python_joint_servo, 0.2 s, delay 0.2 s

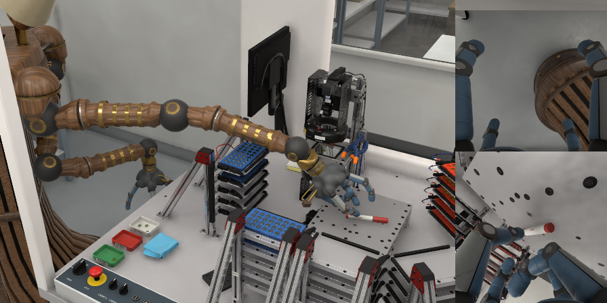R joints 12 96 125 29 71 34 70, 1050 -669 933, 65 -30 -70, 42 91 0, 40, tips 0 -30 179, -26 0 114, 0 30 179, -60 0 179. L joints -101 57 113 117 -50 -88 66, 440 13 587, 0 0 -100, 0 -100 0, 195, tips 0 110 179, 110 0 179, 0 -110 179, -110 0 179. Torso joints 195. Camera 320 -1954 1950, 20 85 -49, 97 -23 -1
right.servo_j([0.209, 1.669, 2.181, 0.511, 1.238, 0.594, 1.222])
right.gripper.move(0.040)
right.move_thumb(0.000, -0.030, 0.179)
right.move_index(-0.026, 0.000, 0.114)
right.move_middle(0.000, 0.030, 0.179)
right.move_ring(-0.060, 0.000, 0.179)
left.servo_j([-1.761, 0.989, 1.971, 2.047, -0.877, -1.531, 1.151])
left.gripper.move(0.195)
left.move_thumb(0.000, 0.110, 0.179)
left.move_index(0.110, 0.000, 0.179)
left.move_middle(0.000, -0.110, 0.179)
left.move_ring(-0.110, 0.000, 0.179)
torso.move(0.195)

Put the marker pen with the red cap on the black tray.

right.servo_j([0.202, 1.676, 2.189, 0.534, 1.245, 0.587, 1.204])
right.move_ring(-0.059, 0.000, 0.179)
